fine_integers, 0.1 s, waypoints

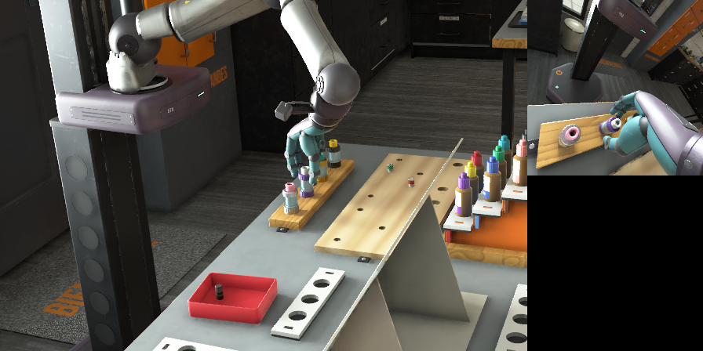R 506 -82 65, 0 -3 -100, -83 55 -1, 42, tips 15 18 124, 24 75 125, 7 75 125, -10 41 64, -22 40 57. Base. Camera 1266 -1505 733, -48 79 -38, 87 49 -8
50599,-8172,6477,14815,-27537,345,4220,1516,1784,12430,2412,7488,12538,658,7522,12541,-996,4109,6371,-2207,4003,5745,0,0,0

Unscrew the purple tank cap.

50691,-8100,6518,5447,-30798,204,4246,1518,1891,12430,2412,7506,12541,666,7537,12543,-996,4109,6571,-2181,3981,5861,-15,-8,0
